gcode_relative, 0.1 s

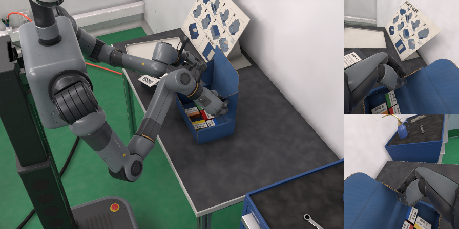R 602 -106 183, 71 37 -60, 21 -92 -32, 2, tips 16 34 123, 24 51 125, 6 53 124, -13 52 121. L 601 115 185, 71 -36 -60, -19 -92 33, 1, tips 17 -37 123, 24 -53 125, 6 -56 125, -14 -43 56. Base. Camera 51 -1138 1271, 22 67 -70, 94 -33 -2

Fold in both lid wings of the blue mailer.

T1 G91 G1 X-1.9 Y-0.1 Z-1.5 A0.1 B-0.7 C-0.2 S0.0
T2 G91 G1 X-2.4 Y-0.1 Z-1.1 A-0.1 B-0.6 C0.2 S0.0
